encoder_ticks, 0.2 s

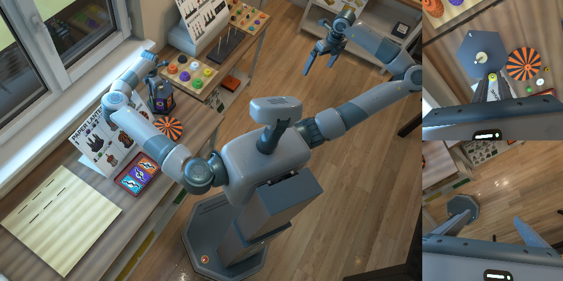R joints 13 112 12 119 -58 100 -148, 360 -484 475, 0 0 -100, 0 -100 0, 128. L joints 90 29 -101 76 -87 80 -28, 716 199 165, 0 0 -100, -96 -27 0, 23. Torso joints 734. Base. Camera -291 456 1490, 41 -28 -87, -42 -91 9
2195,3320,2188,3408,1385,3189,367,128,3072,2377,904,2909,1054,2954,1729,23,734,0,0,2048

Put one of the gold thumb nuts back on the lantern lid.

2196,3318,2187,3409,1384,3189,368,128,3066,2377,907,2910,1049,2955,1327,0,735,0,0,2048
